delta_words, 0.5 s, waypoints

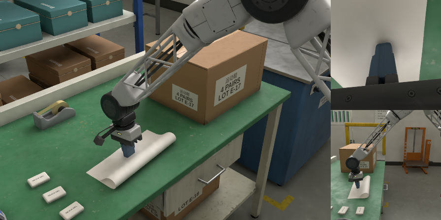R -121 772 952, 10 99 -8, -78 13 61, 0. Camera 786, 0 54 84, 100 0 0

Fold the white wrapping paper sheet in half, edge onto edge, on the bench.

R right 21 down 1 near 17 tipright 1 open 71
